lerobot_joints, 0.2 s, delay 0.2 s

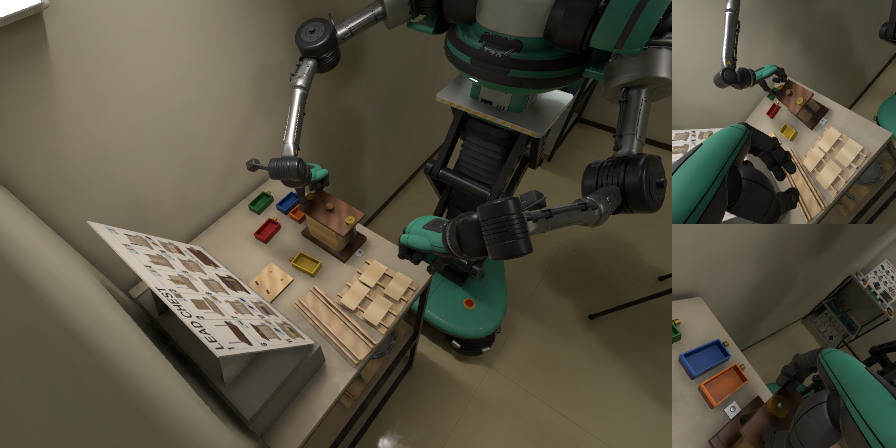R joints 73 36 -96 67 -91 106 10, 439 -279 938, 1 0 -100, -92 -40 -1, 47, tips 15 16 124, 24 77 125, 7 78 125, -10 40 66, -21 39 60. L joints 55 24 -29 73 78 -101 -72, 527 136 1109, 9 -1 -100, 21 98 0, 13, tips 15 -33 124, 24 -61 125, 7 -61 125, -10 -40 66, -21 -39 60. Torso joints 406. Base. Camera 862 297 1672, -41 -48 -78, -67 74 -9
{"right_j1.pos": 73.2, "right_j2.pos": 35.5, "right_j3.pos": -96.3, "right_j4.pos": 66.9, "right_j5.pos": -91.3, "right_j6.pos": 105.7, "right_j7.pos": 9.7, "right_grip.pos": 49, "right_thumb_x.pos": 14.7, "right_thumb_y.pos": 15.8, "right_thumb_z.pos": 124.1, "right_index_x.pos": 24.1, "right_index_y.pos": 77.3, "right_index_z.pos": 125.0, "right_middle_x.pos": 6.6, "right_middle_y.pos": 77.9, "right_middle_z.pos": 125.1, "right_ring_x.pos": -10.3, "right_ring_y.pos": 39.9, "right_ring_z.pos": 66.0, "right_little_x.pos": -21.1, "right_little_y.pos": 39.0, "right_little_z.pos": 59.8, "left_j1.pos": 54.7, "left_j2.pos": 23.7, "left_j3.pos": -29.5, "left_j4.pos": 73.1, "left_j5.pos": 77.8, "left_j6.pos": -100.6, "left_j7.pos": -72.3, "left_grip.pos": 14, "left_thumb_x.pos": 14.7, "left_thumb_y.pos": -32.6, "left_thumb_z.pos": 124.2, "left_index_x.pos": 23.8, "left_index_y.pos": -60.7, "left_index_z.pos": 125.0, "left_middle_x.pos": 6.5, "left_middle_y.pos": -60.9, "left_middle_z.pos": 124.9, "left_ring_x.pos": -9.7, "left_ring_y.pos": -40.3, "left_ring_z.pos": 65.9, "left_little_x.pos": -21.3, "left_little_y.pos": -39.3, "left_little_z.pos": 59.7, "t1.pos": 405.7, "forward.pos": 0.0, "left.pos": 0.0, "turn_left.pos": 0.0}

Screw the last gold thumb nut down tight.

{"right_j1.pos": 73.9, "right_j2.pos": 35.9, "right_j3.pos": -96.0, "right_j4.pos": 67.8, "right_j5.pos": -90.9, "right_j6.pos": 106.5, "right_j7.pos": 10.2, "right_grip.pos": 49, "right_thumb_x.pos": 14.8, "right_thumb_y.pos": 16.0, "right_thumb_z.pos": 124.1, "right_index_x.pos": 24.0, "right_index_y.pos": 77.4, "right_index_z.pos": 125.0, "right_middle_x.pos": 6.6, "right_middle_y.pos": 77.8, "right_middle_z.pos": 125.1, "right_ring_x.pos": -10.3, "right_ring_y.pos": 39.8, "right_ring_z.pos": 65.9, "right_little_x.pos": -20.7, "right_little_y.pos": 38.8, "right_little_z.pos": 59.9, "left_j1.pos": 54.7, "left_j2.pos": 23.7, "left_j3.pos": -29.5, "left_j4.pos": 73.0, "left_j5.pos": 77.8, "left_j6.pos": -100.6, "left_j7.pos": -72.3, "left_grip.pos": 14, "left_thumb_x.pos": 14.7, "left_thumb_y.pos": -32.6, "left_thumb_z.pos": 123.9, "left_index_x.pos": 24.4, "left_index_y.pos": -61.4, "left_index_z.pos": 125.3, "left_middle_x.pos": 6.5, "left_middle_y.pos": -60.9, "left_middle_z.pos": 124.9, "left_ring_x.pos": -9.7, "left_ring_y.pos": -40.3, "left_ring_z.pos": 66.0, "left_little_x.pos": -21.2, "left_little_y.pos": -39.4, "left_little_z.pos": 59.7, "t1.pos": 405.7, "forward.pos": 0.2, "left.pos": 0.1, "turn_left.pos": 0.0}
